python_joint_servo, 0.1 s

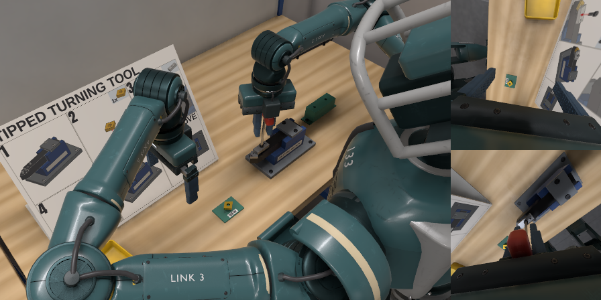R joints 101 20 -86 108 -78 94 -60, 366 -17 132, 0 0 -100, -52 -86 0, 17. L joints 121 59 -101 120 -68 97 -30, 365 237 176, 0 0 -100, 100 -1 0, 110. Torso joints 330. Base. Camera -57 495 785, 49 -46 -74, -68 -73 1
right.servo_j([1.771, 0.347, -1.505, 1.893, -1.354, 1.635, -1.040])
right.gripper.move(0.017)
left.servo_j([2.115, 1.037, -1.755, 2.089, -1.189, 1.686, -0.529])
left.gripper.move(0.110)
torso.move(0.330)
base.move(0.000, 0.000, 0.000)

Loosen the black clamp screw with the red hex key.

right.servo_j([1.733, 0.344, -1.473, 1.891, -1.379, 1.663, -1.498])
right.gripper.move(0.000)
left.servo_j([2.114, 1.037, -1.755, 2.088, -1.189, 1.686, -0.529])
